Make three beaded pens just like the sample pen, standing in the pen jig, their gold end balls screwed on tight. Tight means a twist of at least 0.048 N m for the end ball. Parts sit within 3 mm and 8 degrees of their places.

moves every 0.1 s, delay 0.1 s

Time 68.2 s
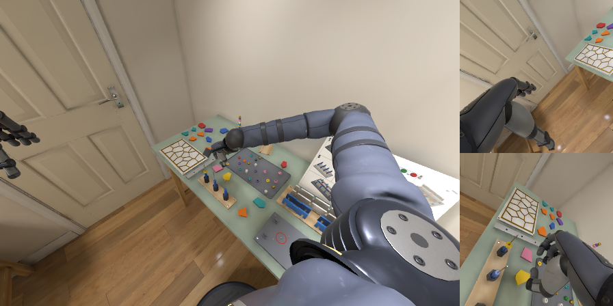C543 R500631371499600500455500589015t517526606i517568608m506543574r490540565l478540559e586557338 L393557311500600500551500414096t515512623i521394624m504394625r487393622l472396602e378566241 E469544

R549518500500518499500
R549519500500518499500e526504484
R549520500500518499500e524502484
R548521500500518500500
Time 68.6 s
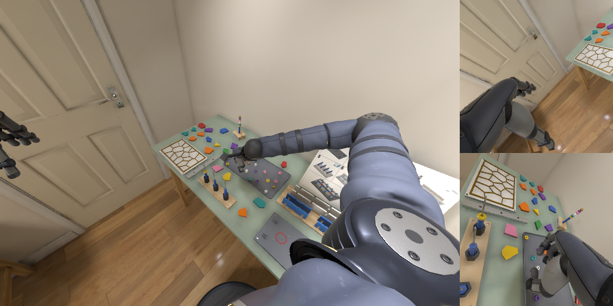C543 R519638372500600500477500597015t517526606i517568608m506543574r490540566l478540559e598559331 L393557311500600500551500414096t515512623i521394624m504394625r487393622l472396602e378566241 E469544

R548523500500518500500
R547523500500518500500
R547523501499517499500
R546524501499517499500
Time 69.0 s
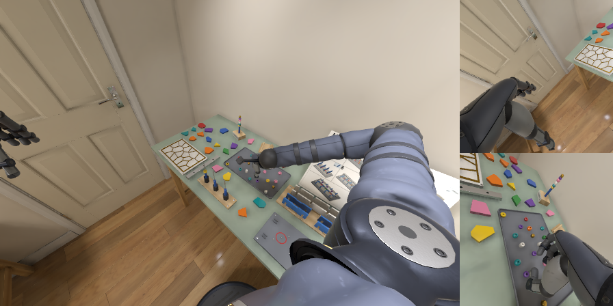C543 R539648372500600500503500600015t517526606i517568608m506543574r490540566l478540559e606561324 L393556311500600500551500414096t515512623i521394624m504394625r487393622l472396602e378566241 E469544

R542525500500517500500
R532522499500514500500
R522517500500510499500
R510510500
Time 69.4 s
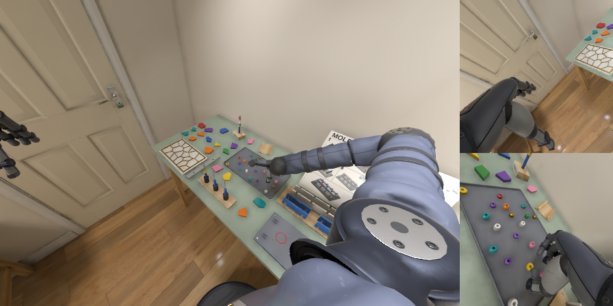C543 R553657372500600500524500597015t517526606i517568608m506543574r490540566l478540559e608562321 L393556311500600500551500414096t515512623i521394624m504394625r487393622l472396602e378566241 E469544

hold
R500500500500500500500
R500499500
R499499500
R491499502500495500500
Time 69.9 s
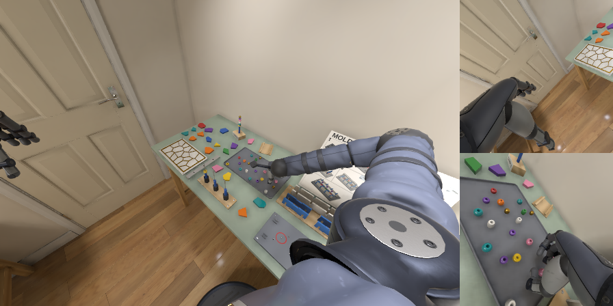C543 R554658372500600500525500597015t517526606i517568608m506543574r490540566l478540559e608563321 L393557311500600500551500414096t515512623i521394624m504394625r487393622l472396602e378566241 E469544

R484499504500490500500
R483499505501489500500
R485500505501490500500e494499506
R491500503500494500500e495498505
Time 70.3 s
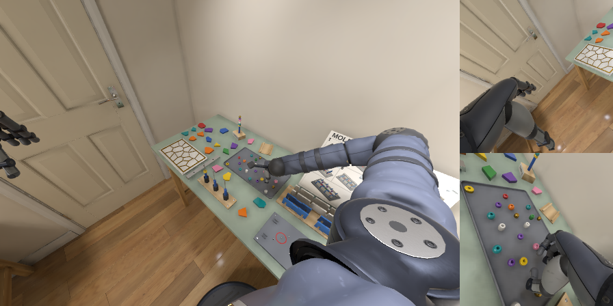C543 R548658373500600500512500599015t517526606i517568608m506543574r490540566l478540559e606563323 L394557311500600500551500414096t515512623i521394624m504394625r487393622l472396602e378566241 E469544

hold
hold
R500507499500499501500
R500514499
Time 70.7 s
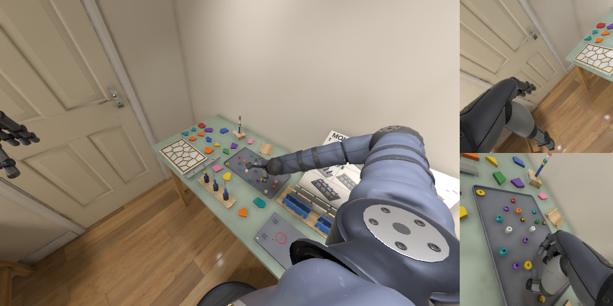C543 R547658374500600500509500600015t517526606i517568608m506543574r490540566l478540559e606563324 L393557311500600500551500414096t515512623i521394624m504394625r487393622l472396602e378566241 E469544

R501517499
R500514500
R500512500
R500509500
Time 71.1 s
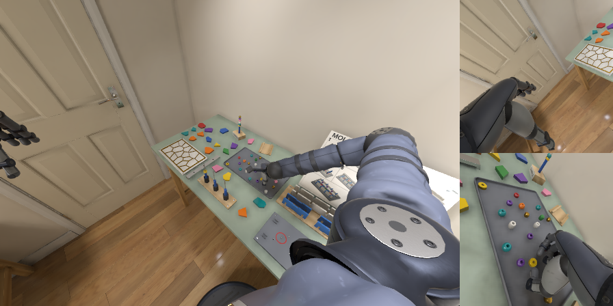C543 R547664374499600500508500600015t517526606i517568608m506543574r490540566l478540559e603565326 L393557311500600500551500414096t515512623i521394624m504394625r487393622l472396602e378566241 E469544

R500505500
hold
hold
Rt500504500i500496500
Rt500505500
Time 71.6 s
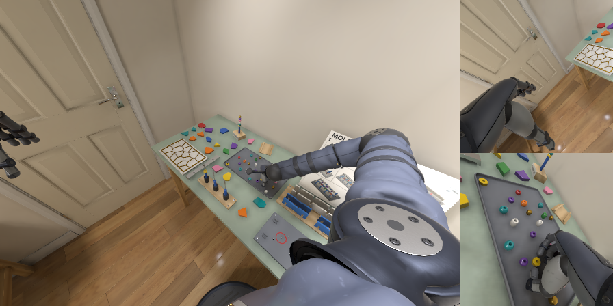C543 R547666374499600500508500600014t517527607i518567607m506543574r490540566l478540559e603566326 L393557311500600500551500414096t515512623i521394624m504394625r487393622l472396602e378566241 E469544

Ri500495500
Ri500495501
Rt500502500
Ri501495500
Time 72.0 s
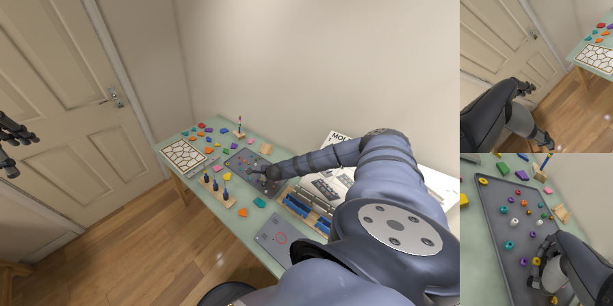C543 R547666374499600500508500600007t517531607i518561608m506543574r490540566l478540559e603566326 L393557311500600500551500414096t515512623i521394624m504394625r487393622l472396602e378566241 E469544

R500501499t500499499i500499499
Rt501501498i501497498m500500498r500500499l501500499
Rt501503498m500500497r500500497l501500497
Rt501504499i501497499m500500497
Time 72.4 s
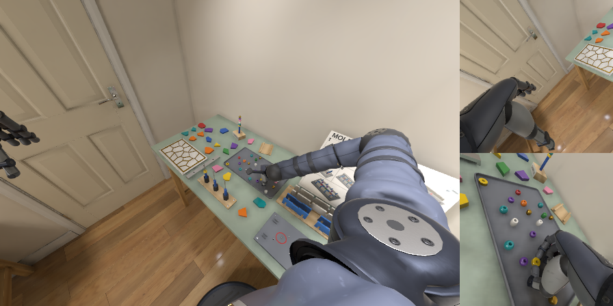C543 R547666374499600500508500600006t518531606i518559607m506543573r490540565l479540559e603566326 L393557311500600500551500414096t515512623i521394624m504394625r487393622l472396602e378566241 E469544

Ri500496499m500500497r500500497l500500498
Rm500500497r500500497l500500498
Rm500500497l500500498
R500499500m500500497r500500497l501501498
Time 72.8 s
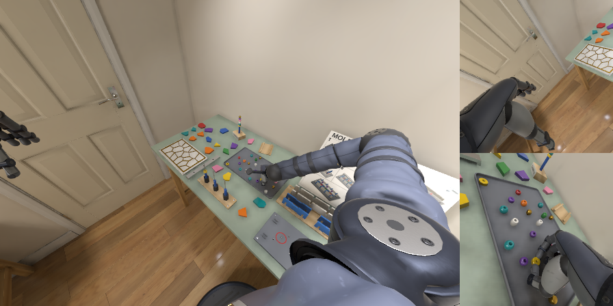C543 R547666374499600500508500600005t518532606i518560608m506543569r490540561l479540555e603566326 L393557311500600500551500414096t515512623i521394624m504394625r487393622l472396602e378566241 E469544

R500490500
R498480499t499502499m500500497r500501498l500501498
R490471494500501500500
R481466488500503500500
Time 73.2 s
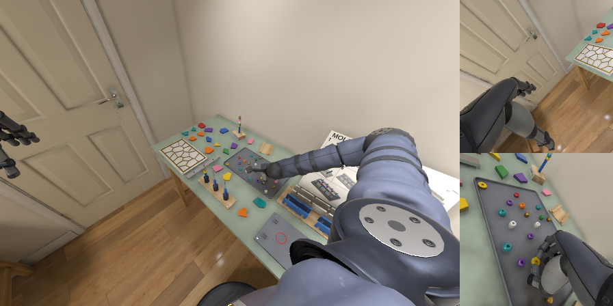C543 R546661373499600500508500600005t518532606i518560608m506543565r490541559l479541553e605564324 L393557311500600500551500414096t515512623i521394624m504394625r487393622l472396602e378566241 E469544

R472465484500503500500m500501499r499501499e495491506
R467467481500503500500e490494510
R465469480500504500500e484496514
R465471479499504499500e479497517
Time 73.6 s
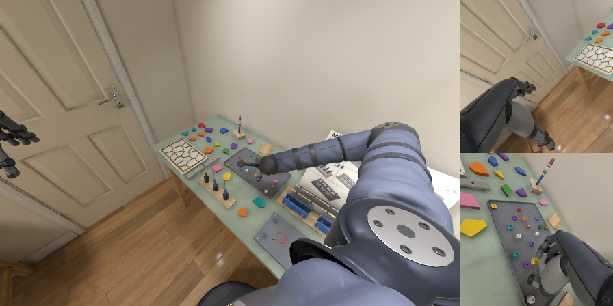C543 R534646366499600501513500599005t518532606i518560608m506544564r490542558l478541552e602561328 L393556311500600500551500414096t515512623i521394624m504394625r487393622l472396602e378566241 E469544

R464471479499503499500
R463472479500503500500
R463472479500504500500
R463473478500504500500
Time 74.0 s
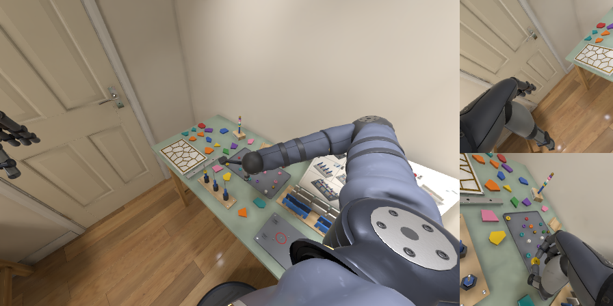C543 R519634357499600501518500598005t518532606i518560608m506544564r490542558l478541552e589561336 L393557311500600500551500414096t515512623i521394624m504394625r487393622l472396602e378566241 E469544

R463475478500504500500e460495520
R465478479499503500500e457494517
R473486484499502500500e466495512
R481494489500502500500e476498508
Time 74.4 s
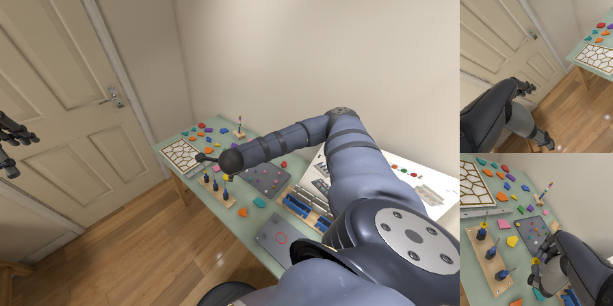C543 R504623348499600500523500597005t518532606i518560608m506544564r490542558l478541552e573558343 L393556311500600500551500414096t515512623i521394624m504394625r487393622l472396602e378566241 E469544

R491498494e487500504
Re495500501
hold
hold
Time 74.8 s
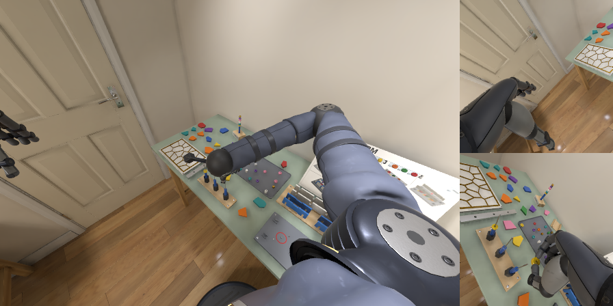C543 R500622346499600500525500597005t518532606i518560608m506544564r490542558l478541552e569558344 L393556311500600500551500414096t515512623i521394624m504394625r487393622l472396602e378565241 E469544

R499508501
R498515501
R498515501
R499512501
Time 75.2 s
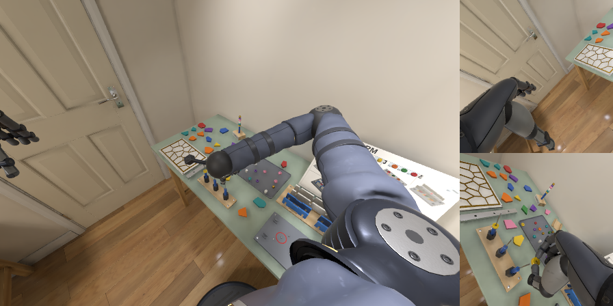C543 R500626346499600500525500597005t518532606i518560608m506544564r490542558l478541552e569561344 L394556311500600500551500414096t515512623i521394624m504394625r487393622l472396602e378565241 E469544

R500510500
R501511499
R501515499
R500520500
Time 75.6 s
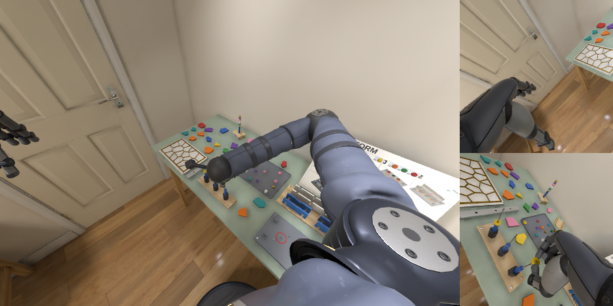C543 R500631346499600500525500597005t518532606i518560608m506544564r490542558l478541552e568563344 L393556311500600500551500414096t515512623i521394624m504394625r487393622l472396602e378565241 E469544

R500524500
R501525500
R501524499e496509499
R501520500500500500500
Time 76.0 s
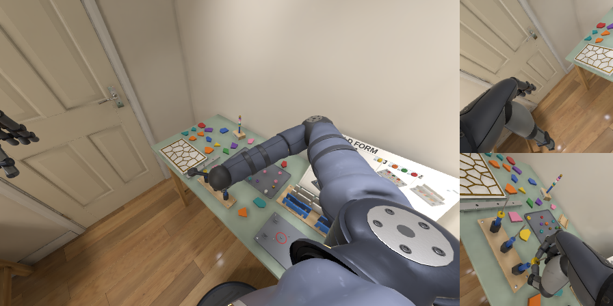C543 R500641346499600500525500597005t518532606i518560608m506544564r490542558l478541552e567569344 L393556311500600500551500414096t515512623i521394624m504394625r487393622l472396602e378565241 E469544

R501512500
hold
hold
hold
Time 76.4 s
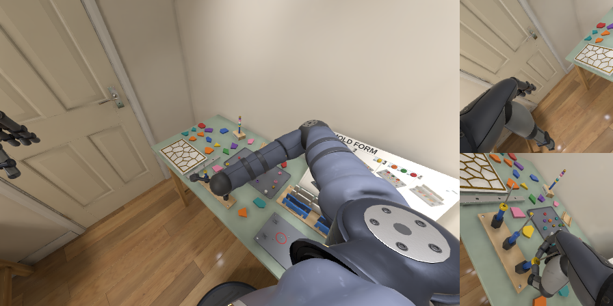C543 R500646346499600500525500597005t517532606i518560608m506544564r490542558l478541552e566570343 L393557311500600500551500414096t515512623i521394624m504394625r487393622l472396602e378566241 E469544

hold
Ri501495497
Rt500501500i501498499
R499501500t500499500i500501500
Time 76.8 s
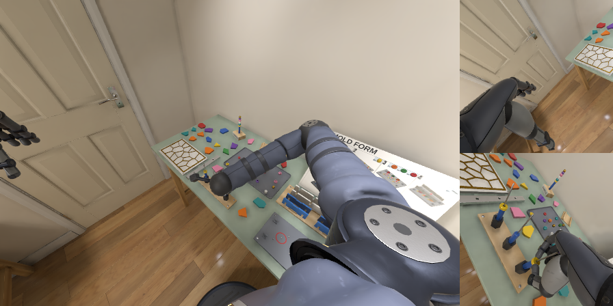C543 R500646346499600500525500597005t517532607i518560608m506544564r490542558l478541552e566570343 L393557311500600500551500414096t515512623i521394624m504394625r487393622l472396602e378566241 E469544

Rt500498500i500502500
R500498500t500497500i499503500
R500486500t500496500i499504500
R500472500t500495500i499506500m500499503r500500502l500500502
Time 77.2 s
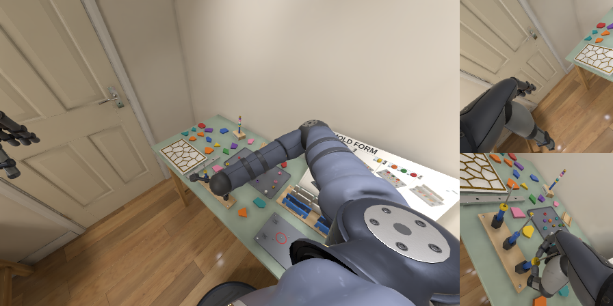C543 R500644346499600500525500597010t517529606i518563608m506544564r490542558l478541552e567569343 L393557311500600500551500414096t515512623i521394624m504394625r487393622l472396602e378566241 E469544

R500461500t500497500m500500506l501498503
R502457501500499500500m500499507r501497504l501498503e508477501
R507464505500494499500m500500506r501497504l501499503
R513477512500489499500m500500504l500499503
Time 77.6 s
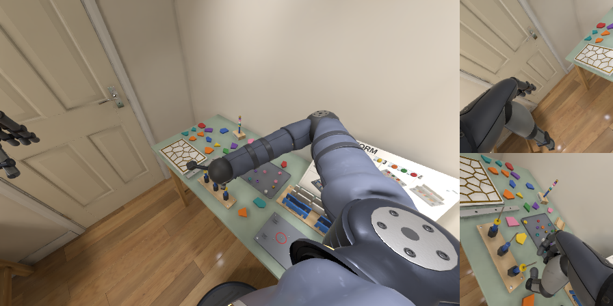C543 R501627347500600501521499598015t518526606i517568608m506543572r490539562l479539556e572560344 L394556311500600500551500414096t515512623i521394624m504394625r487393622l472396602e378566241 E469544

R522493520499485500500r500500502l500500502
R528506526499483500500l500500502
R530515527500482500500m500500501r500501501
R528521525500482500500r500501501
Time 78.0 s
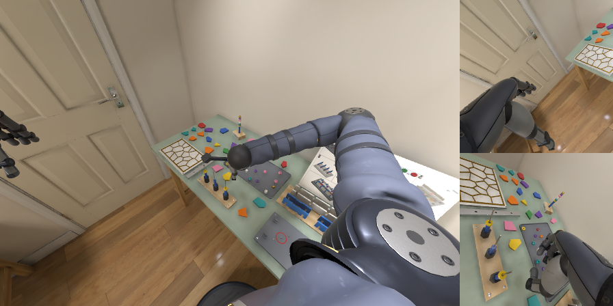C543 R513629358500600499494501600015t518526606i517568608m506544574r491539564l479539559e590558336 L393556311500600500551500414096t515512623i521394624m504394625r487393622l472396602e378566241 E469544

R525526523500481500500r500501501l500500501e532500479
R524529523500481500500r499501501
R523531522501482500500
R523533519501482500500r500500501
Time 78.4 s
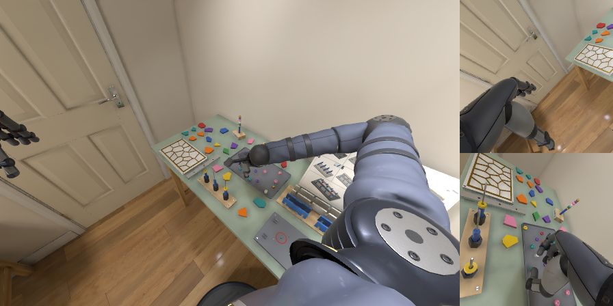C543 R522640367501600500470501595015t518526606i517568608m506544574r490540565l479539560e602559328 L393556311500600500551500414096t515512623i521394624m504394625r487393622l472396602e378566241 E469544

R521534518500481501500
R518534517500482501500
R514531513500485500500
R509525508500489500500
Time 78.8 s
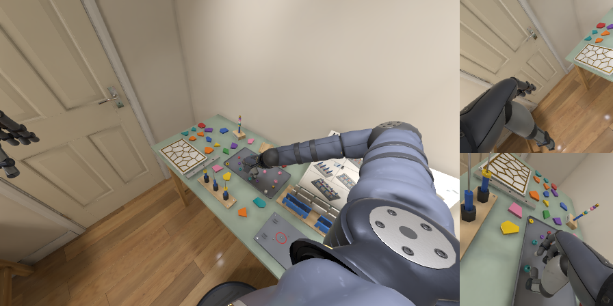C543 R529654374501600500447501585015t517526606i517568608m506544574r490540566l479539560e604561326 L393556311500600500551500414096t515512623i521394624m504394625r487393622l472396602e378566241 E469544

R504514504500494500500
hold
R500500499
hold
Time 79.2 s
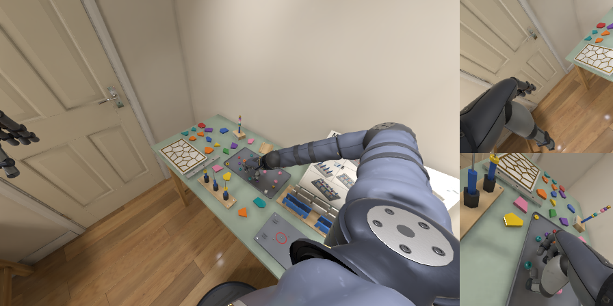C543 R531657375501600500442501582015t517526606i517568608m506544574r490540566l479539560e603562326 L393556311500600500551500414096t515512623i521394624m504394625r487393622l472396602e378566241 E469544

hold
hold
hold
R499500500
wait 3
R501507500500500501500
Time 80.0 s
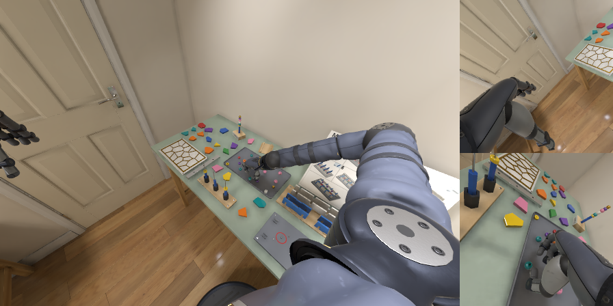C543 R530658375501600500442501582015t517526606i517568608m506544574r490540566l479539560e603562326 L393556311500600500551500414096t515512623i521394624m504394625r487393622l472396602e378566241 E469544

R502514500
R501516499
R500514499e494505504
R500511500e496502503
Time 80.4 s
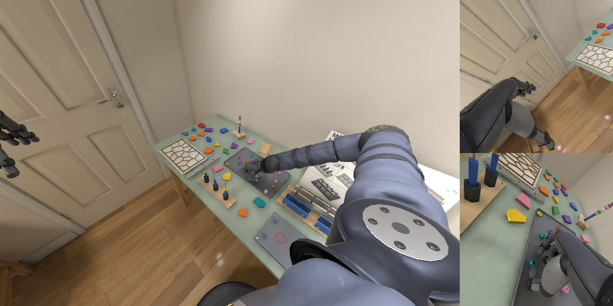C543 R531664375500600500442500582015t517526606i517568608m506544574r490540566l479539560e601565327 L394556311500600500551500414096t515512623i521394624m504394625r487393622l472396602e378566241 E469544

R500509500e497503502
R501506500501500500500
hold
hold
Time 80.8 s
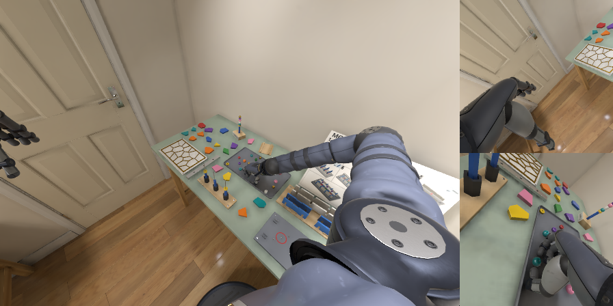C543 R531666375500600500442499582015t517526606i517568608m506544574r490540566l479539560e600566328 L393556311500600500551500414096t515512623i521394624m504394625r487393622l472396602e378566241 E469544

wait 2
Rt500505500i501495500
hold
Ri501495500
Rt500502500i500495500
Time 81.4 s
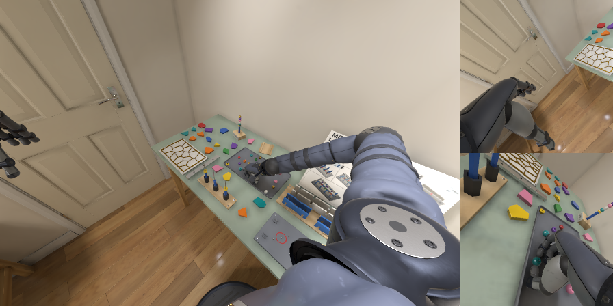C543 R531666375500600501442499582008t518531607i518562608m506544574r490540566l479539560e600566328 L393556311500600500551500414096t515512623i521394624m504394625r487393622l472396602e378566241 E469544

Ri500495500
Rt500498500i500499500
Rt500500498i500498498m500500499r500500499l500500499
Rt500503498m500500497r500500497l501500497
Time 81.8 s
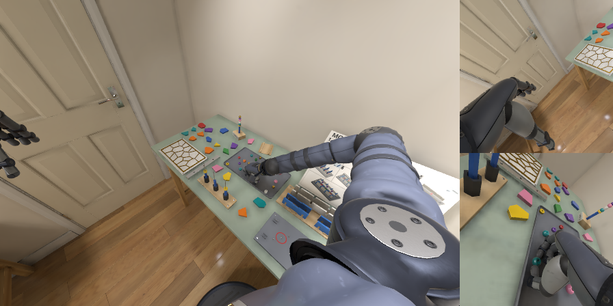C543 R531666375500600500442499582008t517529606i518560608m506544574r490540566l479539559e600566328 L393556311500600500551500414096t515512623i521394624m504394625r487393622l472396602e378566241 E469544

hold
Rt501503499i501497499m500500497r500500497l501501497
Ri501496499m500500497r500500497
Rm500500497r500500497l500500498
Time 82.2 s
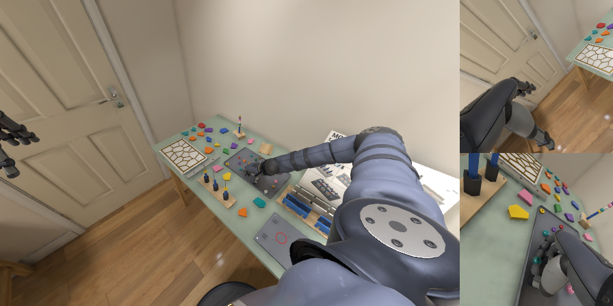C543 R531666375500600501442499582005t518532605i519560608m507544569r490540561l479540556e600566328 L393556311500600500551500414096t515512623i521394624m504394625r487393622l472396602e378566241 E469544

Rt500502500m500500497r500500497l500500498
Ri500495498m500500497r500501498l500500498
hold
Rm500501498r499501499l500501499
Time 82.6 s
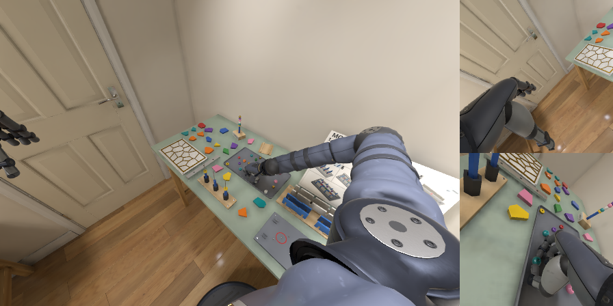C543 R531666375500600500442499582005t518532607i518560608m507544566r491541559l479540553e600566328 L393556311500600500551500414096t515512623i521394624m504394625r487393622l472396602e378566241 E469544

hold
R500494500
R499484500t500502498m500500499r500501499l500501499
R493474499
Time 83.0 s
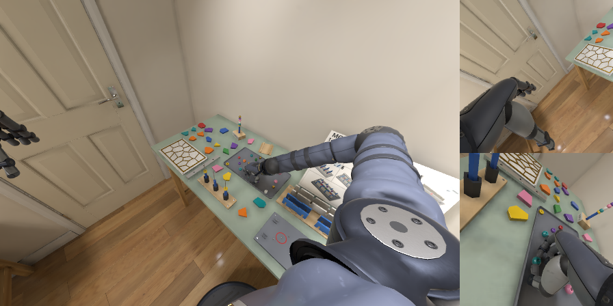C543 R531663375500600501442499582005t518532606i518560608m507545565r490541558l478541553e601564327 L393556311500600500551500414096t515512623i521394624m504394625r487393622l472396602e378566241 E469544

R482468498
R471466498
R464466498e486488512
R460468498e481489515
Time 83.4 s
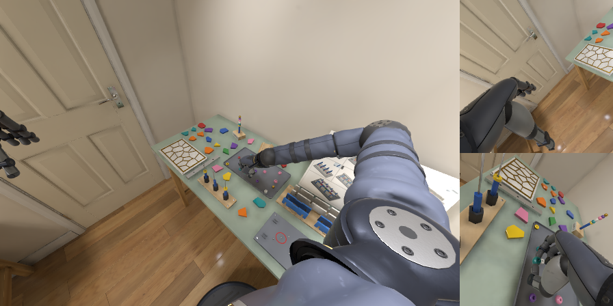C543 R520649374500600501442499582005t518532606i518560608m507545564r490542558l478541552e599560330 L393556311500600500551500414096t515512623i521394624m504394625r487393622l472396602e378566241 E469544

R458470498
R457471497
R457471497
R457472497
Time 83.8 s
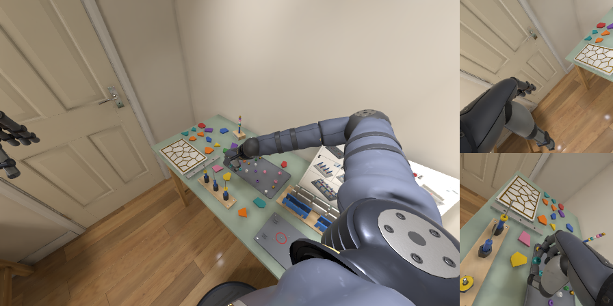C543 R499635373500600500442500582005t518532606i518560608m507545564r490542558l478541552e589557336 L393557311500600500551500414096t515512623i521394624m504394625r487393622l472396602e378566241 E469544

R456473497e468489516
R457474497e466487514
R457475498e463488513
R463482497
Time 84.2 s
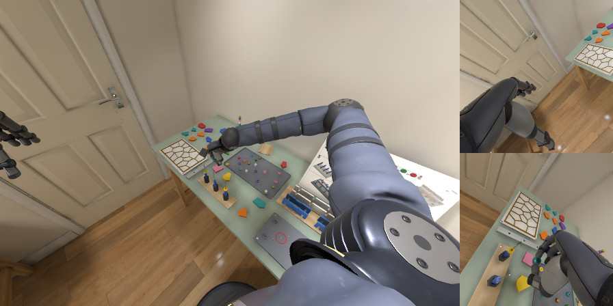C543 R483626372500600500442500582005t518532606i518560608m507545564r490542558l478541552e574553343 L394557311500600500551500414096t515512623i521394624m504394625r487393622l472396602e378566241 E469544

R472490498
R483497499
R493499500
hold
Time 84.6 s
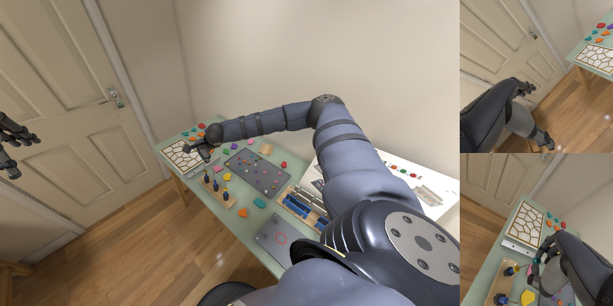C543 R475623371500600500442500582005t518532606i518560608m507545564r490542558l478541552e567552345 L393557311500600500551500414096t515512623i521394624m504394625r487393622l472396602e378566241 E469544

hold
hold
hold
R500508499
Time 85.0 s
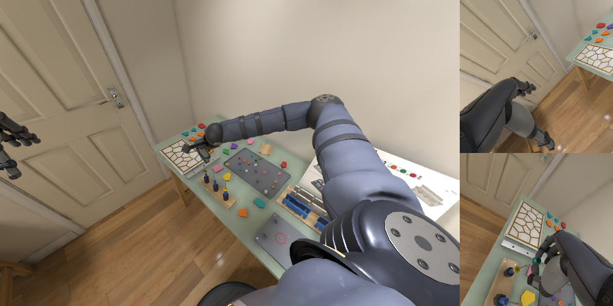C543 R475623372500600501442499582005t518532606i518560608m507545564r490542558l478541552e567552345 L393557311500600500551500414096t515512623i521394624m504394625r487393622l472396602e378566241 E469544

R500516498
R500516499
R500513500
R500512500
